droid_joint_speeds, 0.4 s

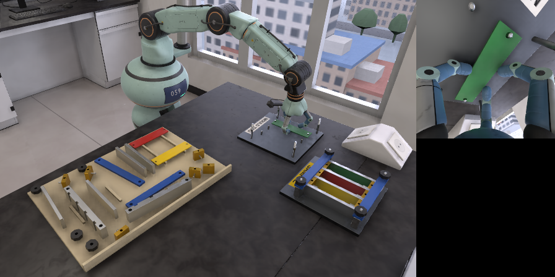R joints -3 67 47 12 62 -94, 676 85 25, -2 18 -98, -3 98 18, 46, tips 0 -34 135, 25 17 135, -24 17 134. Torso joints 322. Base. Camera 1137 -943 733, -54 61 -58, 75 66 0

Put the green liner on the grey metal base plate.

[0.00, 0.00, 0.01, 0.00, 0.00, 0.00, 0.68, 0.000, -0.010, -0.001, 0.005, 0.007, 0.002, 0.000, 0.007, 0.002, 0.000, 0.000, 0.000, 0.000]
